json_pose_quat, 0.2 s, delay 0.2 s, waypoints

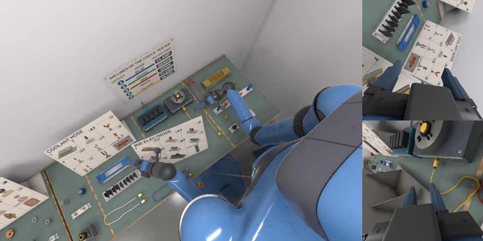R 506 -132 142, 28 74 -61, 36 -67 -65, 32. L 410 373 263, 62 54 -57, 53 24 81, 94. Base. Camera 190 195 1157, 29 -16 -94, -61 -79 -5
{"right": {"position": [0.506, -0.132, 0.142], "rotation": [0.389, -0.891, -0.112, -0.206], "gripper": 0.032}, "left": {"position": [0.410, 0.373, 0.263], "rotation": [0.158, 0.432, 0.772, 0.437], "gripper": 0.094}, "base": [0.000, 0.000, 0.000]}

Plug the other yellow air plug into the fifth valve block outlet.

{"right": {"position": [0.505, -0.135, 0.143], "rotation": [0.390, -0.891, -0.109, -0.204]}, "left": {"position": [0.409, 0.369, 0.265], "rotation": [0.158, 0.433, 0.771, 0.439]}, "base": [-0.015, -0.063, 0.181]}
